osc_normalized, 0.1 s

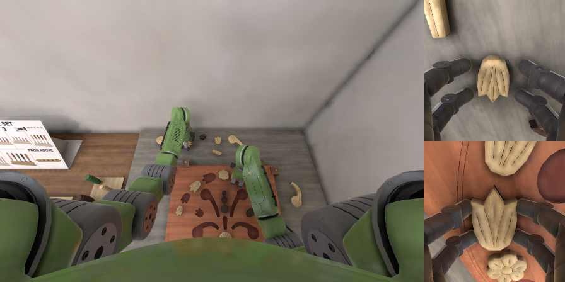R 340 -134 49, -1 -1 -100, -93 36 0, 40, tips 19 -28 146, 18 29 146, -18 26 146, -18 -26 146. L 554 142 18, 0 0 -100, 95 -32 0, 46, tips 18 31 147, 18 -31 146, -18 -30 146, -18 31 146. Base. Head 0 60. Camera 98 0 843, 49 0 -87, 0 -100 0

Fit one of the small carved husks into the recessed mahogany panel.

[0.000, -0.001, 0.003, 0.000, 0.000, 0.000, 0.56, 0.000, -0.031, 0.006, 0.000, 0.044, 0.010, 0.000, 0.038, 0.006, 0.000, -0.038, 0.006, -0.001, -0.003, 0.001, 0.000, 0.000, 0.000, 0.60, 0.000, -0.025, 0.000, 0.000, 0.021, 0.000, 0.000, 0.024, 0.000, 0.000, -0.021, 0.000, 0.000, 0.000, 0.000, 0.000, 0.000]
